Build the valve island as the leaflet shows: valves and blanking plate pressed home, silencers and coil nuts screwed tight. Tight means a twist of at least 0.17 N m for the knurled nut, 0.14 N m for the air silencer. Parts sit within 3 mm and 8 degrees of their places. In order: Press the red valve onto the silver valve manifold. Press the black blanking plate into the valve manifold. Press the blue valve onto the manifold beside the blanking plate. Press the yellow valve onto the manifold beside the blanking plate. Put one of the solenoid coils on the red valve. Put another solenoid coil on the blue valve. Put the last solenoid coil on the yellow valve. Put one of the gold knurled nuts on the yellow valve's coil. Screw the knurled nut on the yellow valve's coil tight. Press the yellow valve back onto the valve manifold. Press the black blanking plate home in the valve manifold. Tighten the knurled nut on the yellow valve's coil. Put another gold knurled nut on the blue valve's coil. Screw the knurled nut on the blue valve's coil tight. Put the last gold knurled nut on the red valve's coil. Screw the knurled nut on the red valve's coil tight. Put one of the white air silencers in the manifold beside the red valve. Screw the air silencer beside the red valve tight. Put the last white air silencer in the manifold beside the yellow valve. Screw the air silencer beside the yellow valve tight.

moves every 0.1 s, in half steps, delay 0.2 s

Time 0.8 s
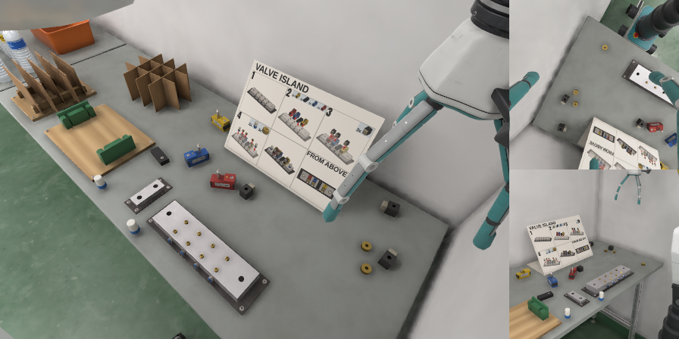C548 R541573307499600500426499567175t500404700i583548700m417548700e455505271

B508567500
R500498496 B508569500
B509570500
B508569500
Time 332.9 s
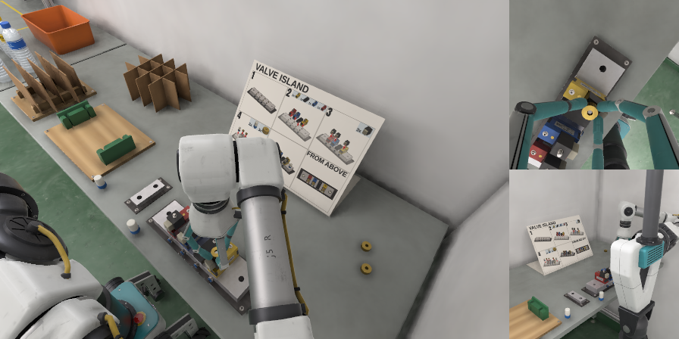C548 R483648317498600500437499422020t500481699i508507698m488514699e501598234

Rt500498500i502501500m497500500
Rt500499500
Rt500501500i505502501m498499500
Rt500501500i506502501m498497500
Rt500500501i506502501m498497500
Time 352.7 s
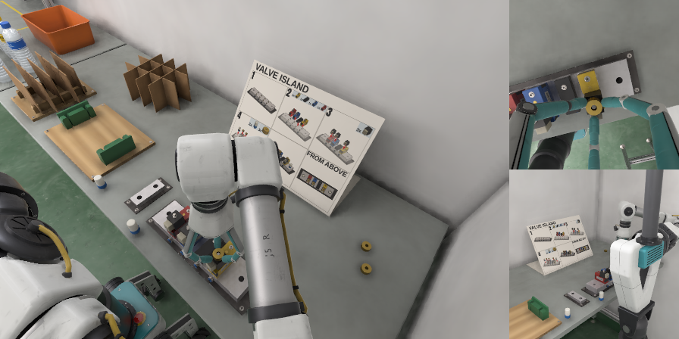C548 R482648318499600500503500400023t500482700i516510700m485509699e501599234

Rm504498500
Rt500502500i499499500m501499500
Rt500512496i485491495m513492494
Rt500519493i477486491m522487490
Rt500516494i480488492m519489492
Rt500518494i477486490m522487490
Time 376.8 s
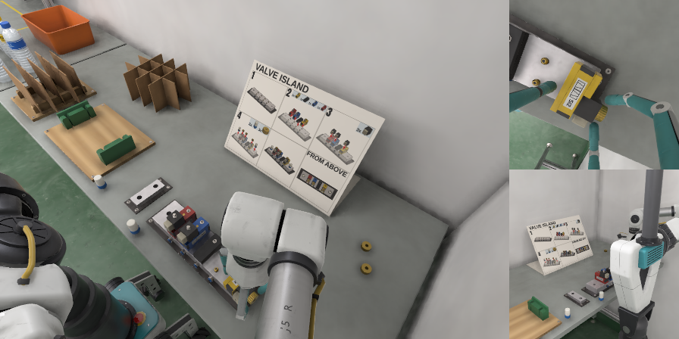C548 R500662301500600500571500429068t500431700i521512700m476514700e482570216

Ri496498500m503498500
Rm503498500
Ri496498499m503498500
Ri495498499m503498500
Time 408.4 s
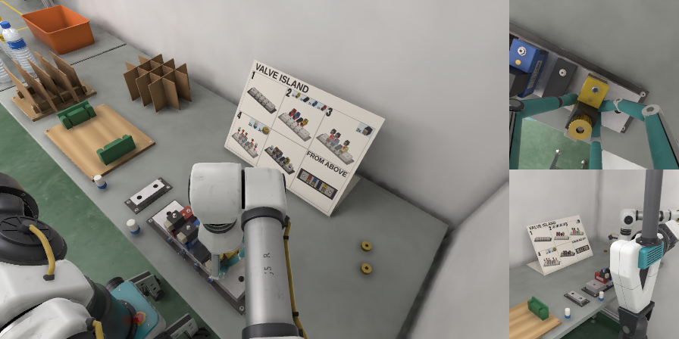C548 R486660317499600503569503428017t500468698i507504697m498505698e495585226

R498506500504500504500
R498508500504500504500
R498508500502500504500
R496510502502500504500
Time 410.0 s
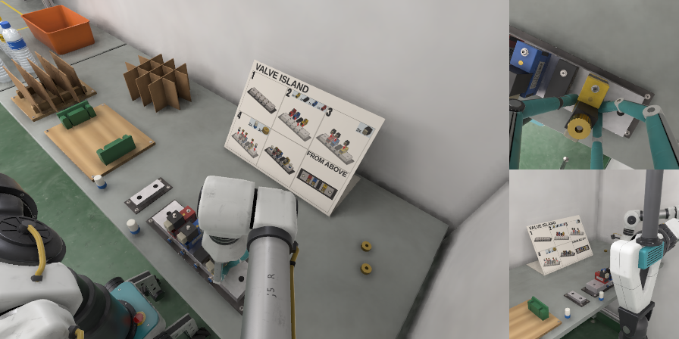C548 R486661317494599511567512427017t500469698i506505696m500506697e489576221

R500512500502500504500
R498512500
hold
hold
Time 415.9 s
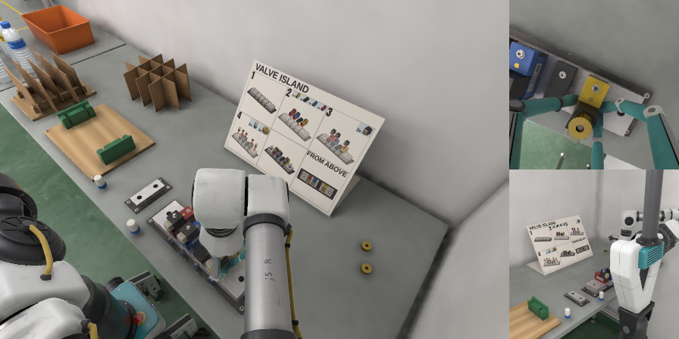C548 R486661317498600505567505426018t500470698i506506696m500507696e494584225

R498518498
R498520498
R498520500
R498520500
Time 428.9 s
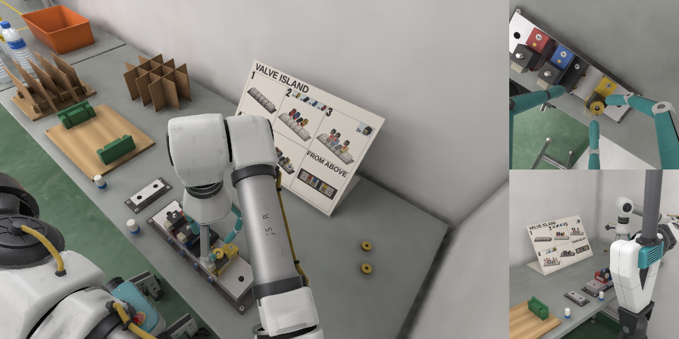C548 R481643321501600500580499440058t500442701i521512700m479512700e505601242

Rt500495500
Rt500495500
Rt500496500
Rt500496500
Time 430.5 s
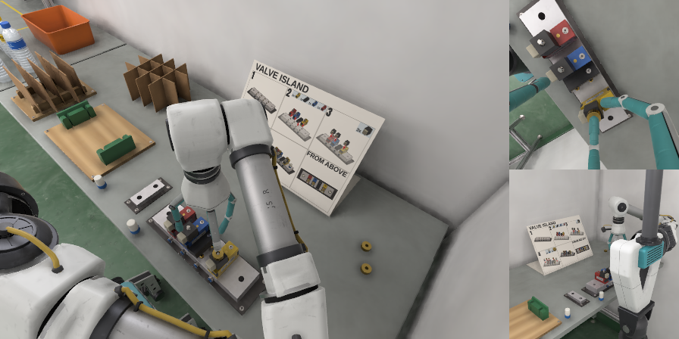C548 R480642326502600496598497481065t500419701i515509700m484509699e511601254

R494494521496456500500t500497500e505482516
R494496519498454498500t500497500e505480514
R494498519498454498500t500497500e505480512
R494498521498456498500t500496500e505480512
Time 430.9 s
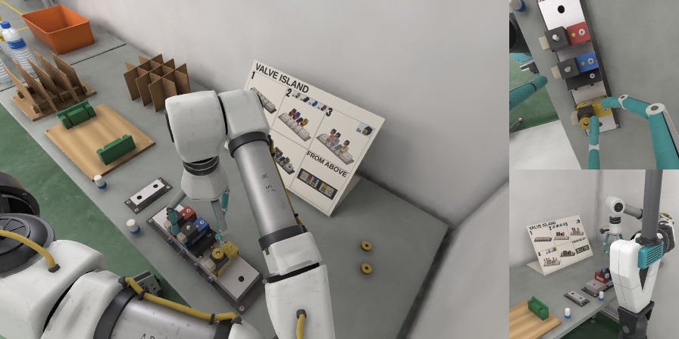C548 R480642330503600495600497509068t500415701i515509700m484509699e513599259

R494496523498456500500t500496499e505478512
R494496521496456500500t500496499e503478510
R496498518496456498500t500496499e503480510
R496500520496456498500e503478514
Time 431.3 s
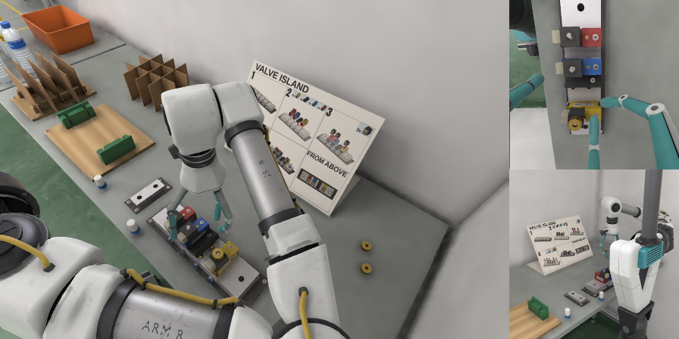C548 R479642334506600495593497536071t500410700i515509700m484509699e514595263

R494508521494456499500t500497500e506480518
R498514522492456499500t500497500
R498522520492458497500e504494520
R495534512494468497500
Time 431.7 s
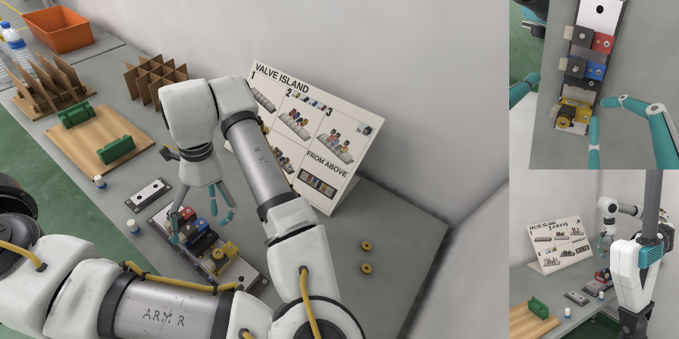C548 R479643337508599493580498560074t500405700i515509700m484509699e515591268

R495542507496480498500
R496542502
R498532500
R496518498
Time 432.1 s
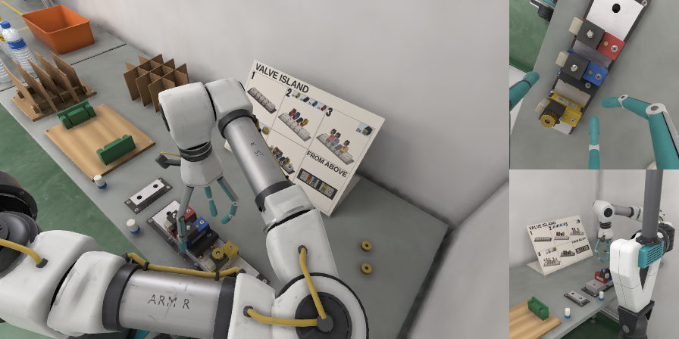C548 R479649339510599491567500574075t500404700i515509700m484509699e516593271

R496506500
hold
hold
hold
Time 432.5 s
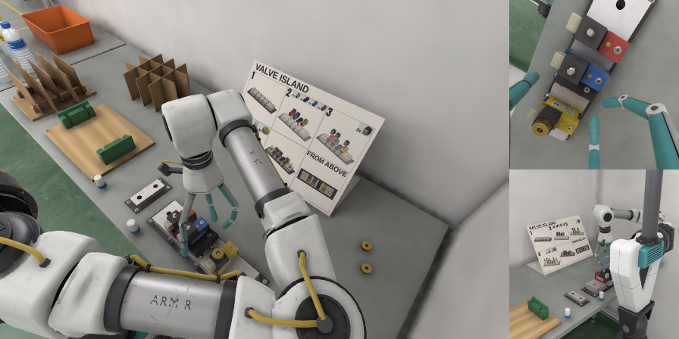C548 R479653339510599491567500574075t500404700i515509700m484509699e516594271

hold
R498500500
R498504498
R498508498
R496512500
R496512500
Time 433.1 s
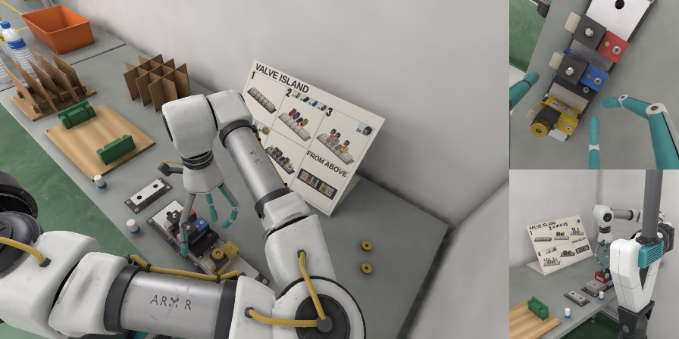C548 R480653339510599491567500574075t500404700i515509700m484509699e516594270

R496512500
R496512500
R496512500
R496512500
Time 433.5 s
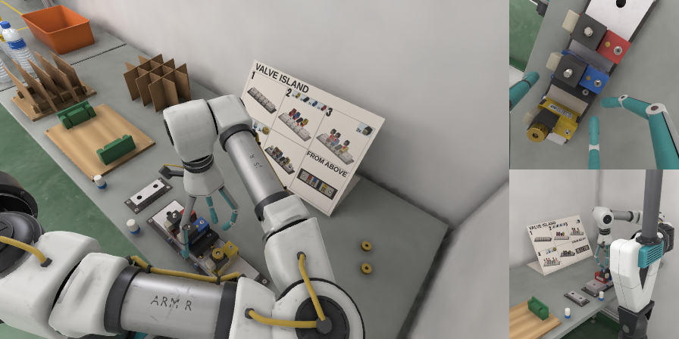C548 R480656339510599491567500574075t500404700i515509700m484509699e515595270

R496512498
R496512498
R496512498
R496512498
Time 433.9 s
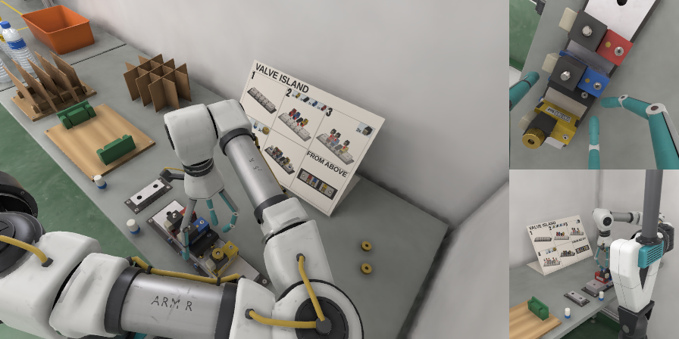C548 R479658339510599491567500574075t500404700i515509700m484509699e515597270

R496512498
R496510496
R494508497
R494506497
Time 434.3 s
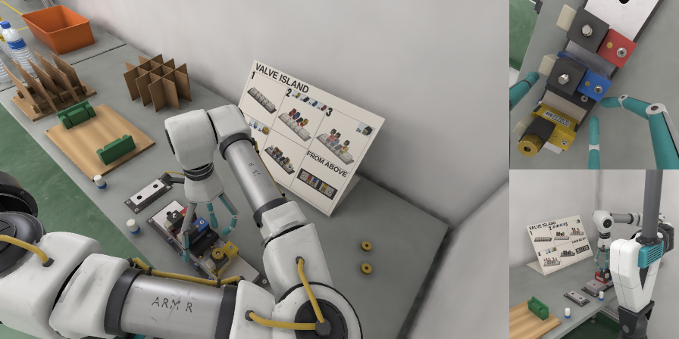C548 R479661339510599491567500574075t500404700i515509700m484509699e515597269

hold
hold
hold
Rt500498498i496498501m503498501
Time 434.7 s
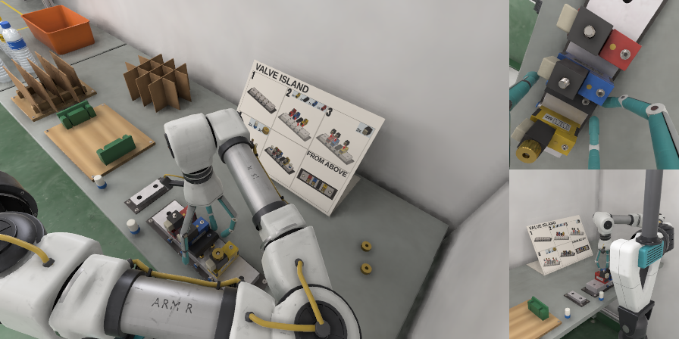C548 R479662338510599491567500574075t500404700i515509700m484509699e515598269

hold
Rt500500499i495497500m503498501
Rt500504501i494496499m505497500
Ri494497499m505497500
Rt500504501m506497499
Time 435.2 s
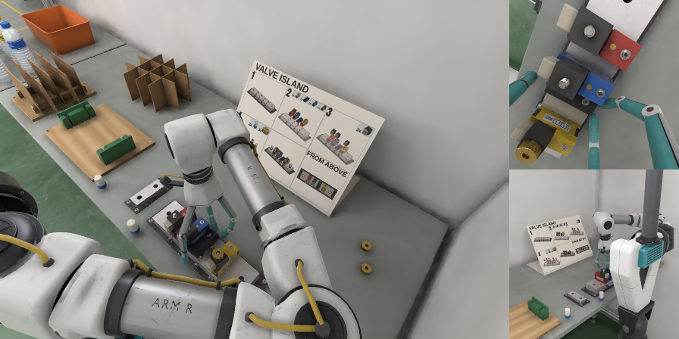C548 R479662338510599491567500574070t500403698i511506701m488507700e515598269

Rt500503500
Rt500503500
Rt500503500
Rt500504501
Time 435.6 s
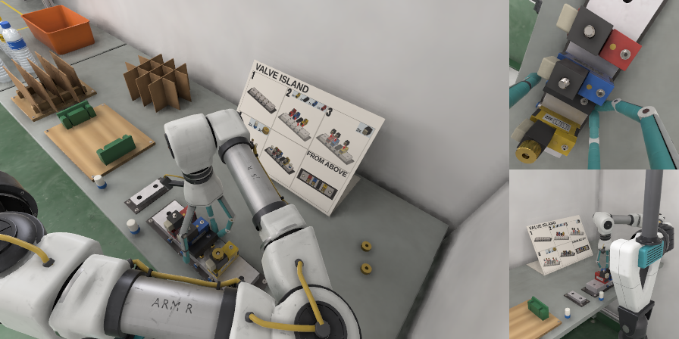C548 R479662338510599491567500574057t500409699i506504700m494504700e515598269

Rt500505501
hold
Rt500503500
Rt500503500
Rt500503500
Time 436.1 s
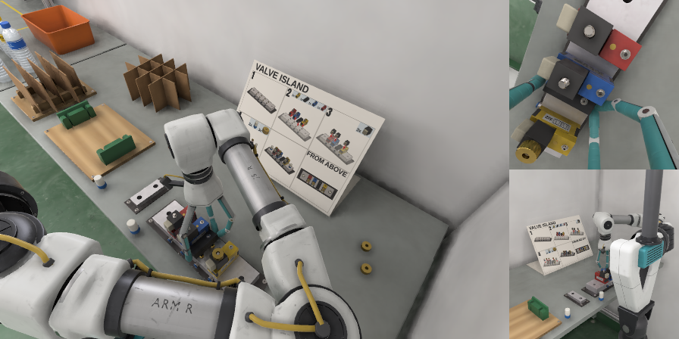C548 R479662338510599491567500574053t500416700i506504700m494504700e515598269

Rt500503500
Rt500503500
Rt500503500
Rt500504500i499499499m501499500
Ri499498499m502498500
Ri499497498m502497499
Ri498496499m503496499
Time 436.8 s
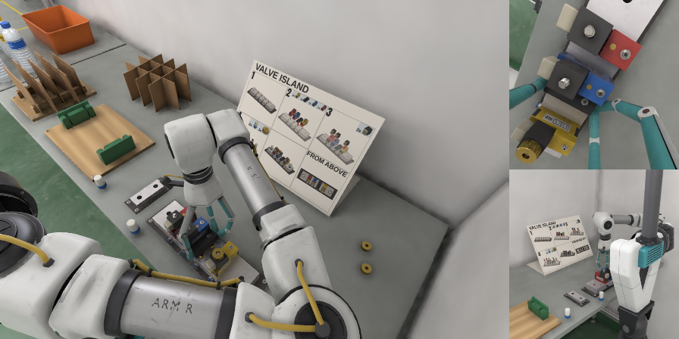C548 R479662338510599491567500574051t500420700i506504700m494504700e515598269

Ri498495498m503495498
Ri497495499
hold
hold
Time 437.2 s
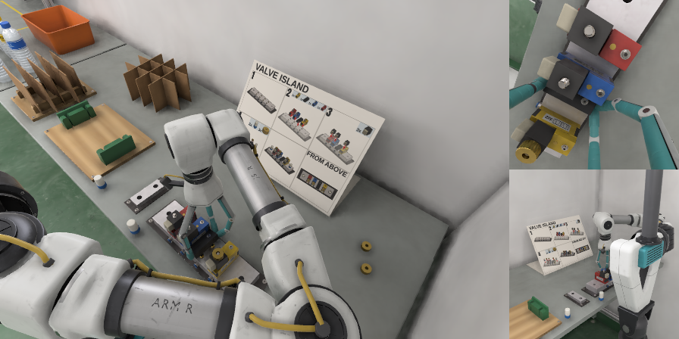C548 R479662338510599491567500574050t500419699i506503699m495503699e515598269

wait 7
Rt500507501i495499498m504499498
Rt500511502i493499497m505499497
Rt500510502i491499497m507499497
Ri495497497m509496496
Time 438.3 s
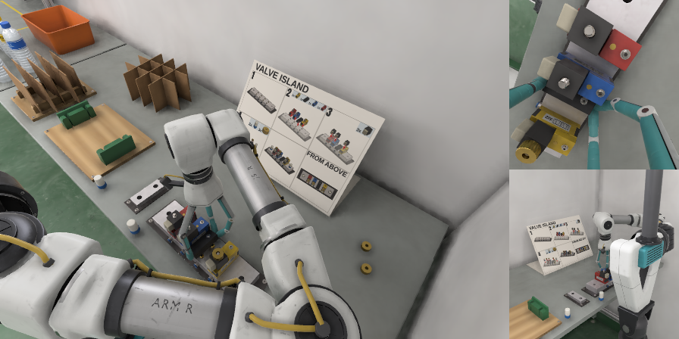C548 R479662338510599491567500574049t500419699i505503699m495503699e515598269

Rm508494496
Ri496495498m507494497
Ri495495497m506492496
Rm505490496
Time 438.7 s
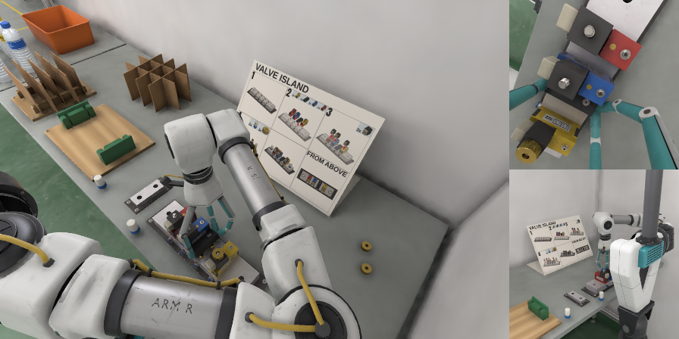C548 R479662338510599491567500574049t500422700i505505699m496505699e515598269

Rm505489496
hold
hold
R498496500502500500500
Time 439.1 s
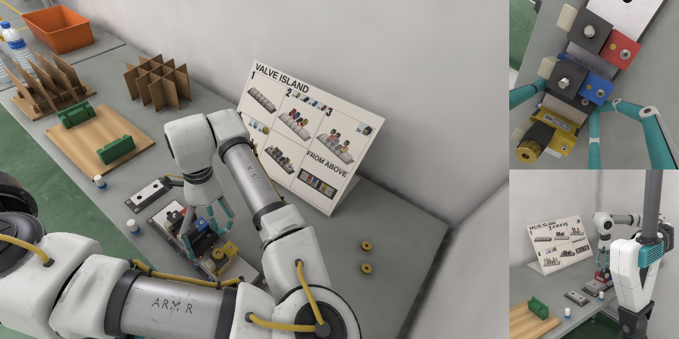C548 R479662338510599491567500574048t500420700i505504698m495503698e515598269

R498494500504500502500
R500492498506500503500
R502490496507500507500
R504490496509498509500
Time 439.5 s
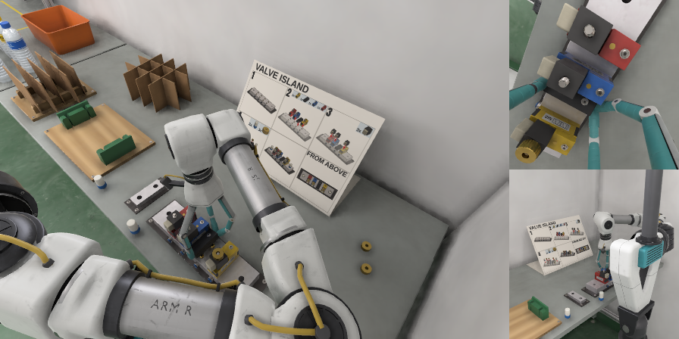C548 R479662338509599493567499574048t500420700i505503698m495503698e515597267

R503492494509500511500
R503494494509500513500
R505494493511500513500
R505494493511500511500
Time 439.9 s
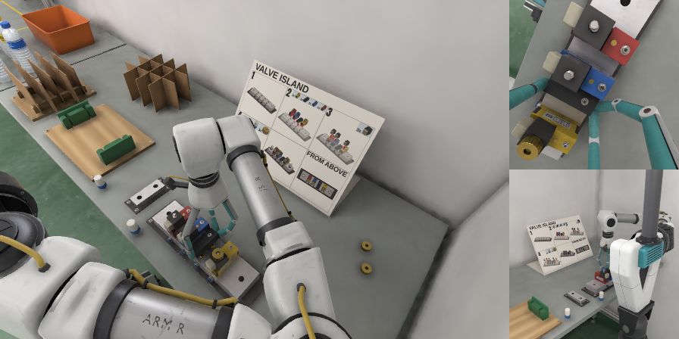C548 R479661338503600498567499574048t500420700i505503698m495503698e513597259

R507494491511500511500
R507494491509500511500
R509496491509500511500
R507496493509500509500
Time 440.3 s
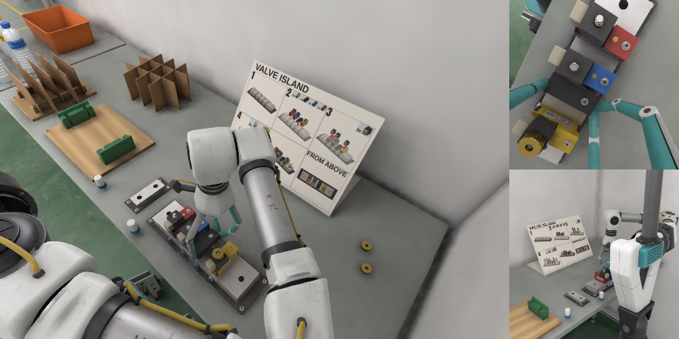C548 R481660337496600505567499574048t500420700i505503698m495503698e509595249

R505498493509500507500
hold
hold
R498496500500500502500
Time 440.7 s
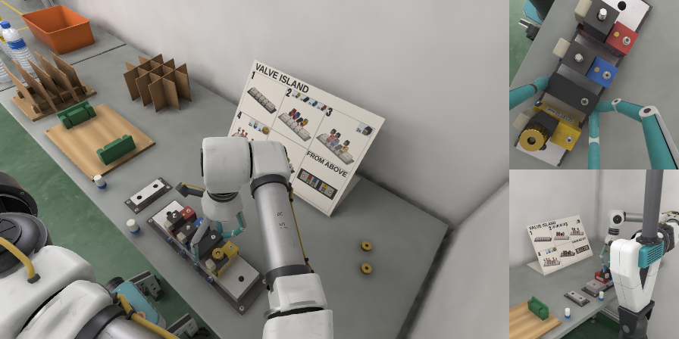C548 R482660336491599510567499574048t500420700i505503698m495503698e506594243

hold
hold
hold
R498500498502500500500
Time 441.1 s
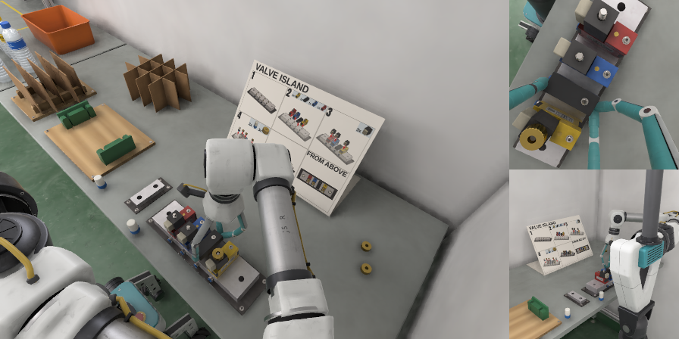C548 R482660336490599510567499574048t500420700i505503698m495503698e506594242

R498500498502500502500
R498502496504500504500
R498500496
R498500496
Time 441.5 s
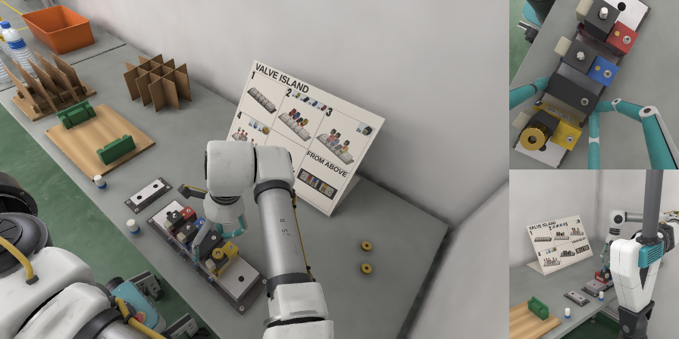C548 R482660336489599511567499574048t500420700i505503698m495503698e505594241

R498498498
hold
hold
hold
R496500500
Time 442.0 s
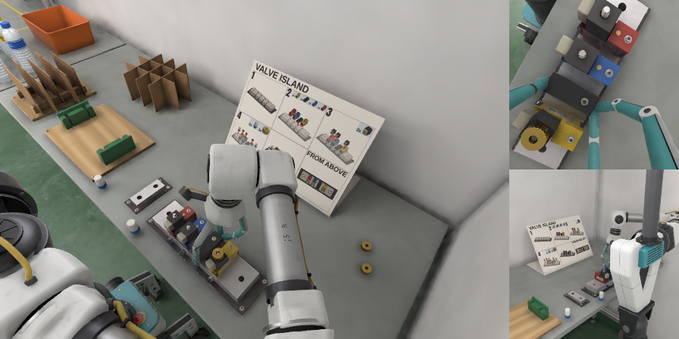C548 R482661335488599512567499574048t500420700i505503698m495503698e504594239

hold
hold
R498500500
hold
R496502500
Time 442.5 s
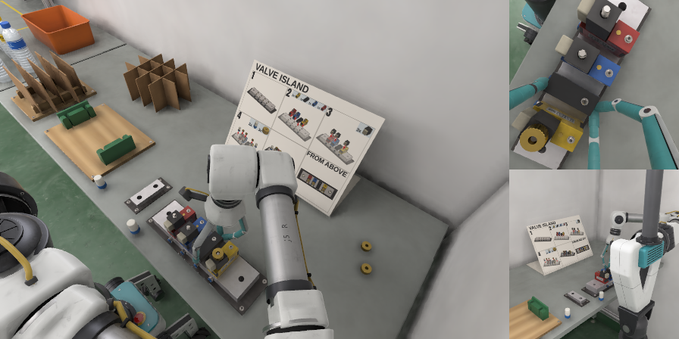C548 R482661335488599512567499574048t500420700i505503698m495503698e504594239

R496502500
hold
R496500500
R496500500
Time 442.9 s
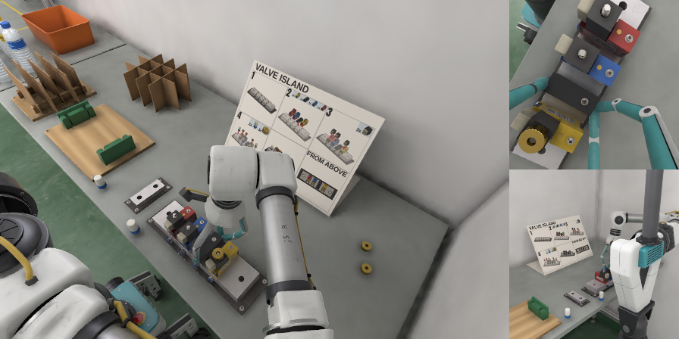C548 R482662335488599512567499574048t500420700i505503698m495503698e504594239

R496502500
hold
hold
R496502500
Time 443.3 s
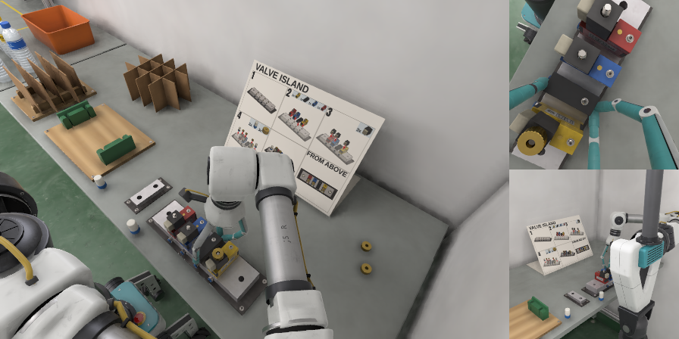C548 R482662335488599512567499574048t500420700i505503698m495503698e504594240

hold
R496504500
R496496500
Ri493496497m505497498
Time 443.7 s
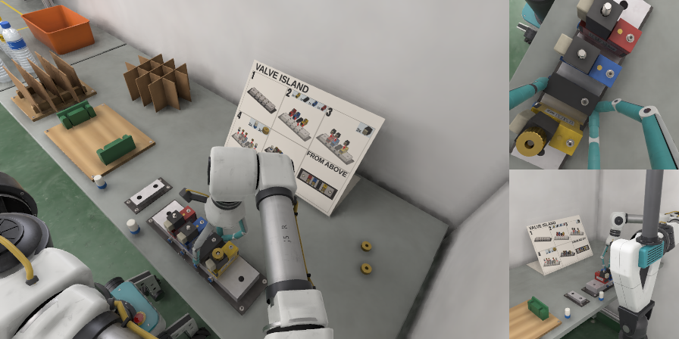C548 R482663335488599512567499574048t500420700i505503698m495503698e505594240

Ri492494496m504498498
R498498500i493495497
R498498500i495496498
Rm505496498
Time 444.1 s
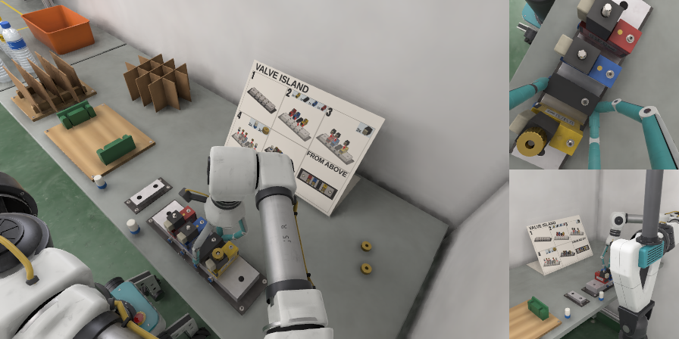C548 R482662335488599512567499574048t500421700i504504698m495504698e505594240

Rt500502502i507503501m497502499
hold
Ri507502501m496501499
Rt500502501i507503501m495501499
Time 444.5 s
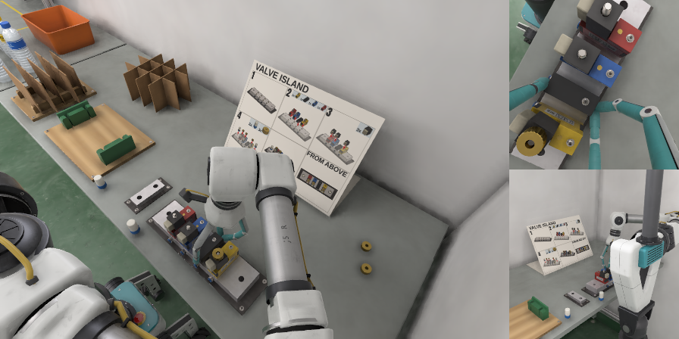C548 R482662335488599512567499574054t500421701i509506699m493506697e504594240

Rt500501502i503501501m494502501
Rt500500501m496502501
Rt500496500i499500500
Rt500491498
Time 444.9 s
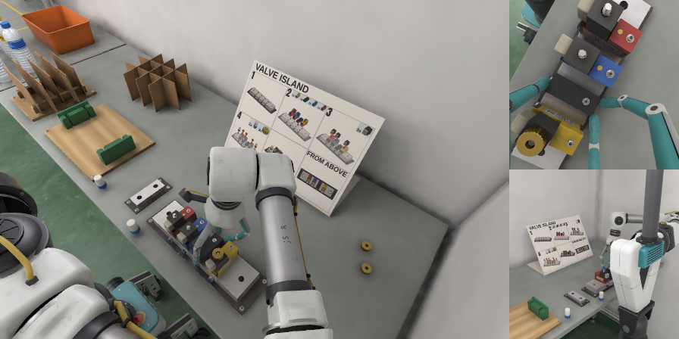C548 R482662335488599512567499574061t500420703i514508700m487508698e504594240

Rt500490498
Rt500492498m500500501
Rt500494499
Rm500500501
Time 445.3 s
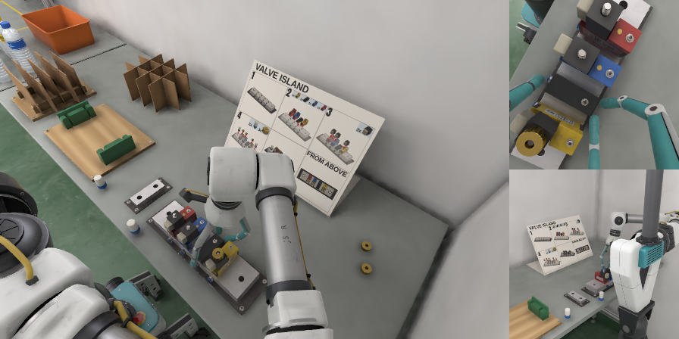C548 R482662335488599512567499574069t500410700i514508700m486508698e504594240

Rm500500501
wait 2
R496494502
R496490504498500498500
R497486506496500496500
R499484506493500495500
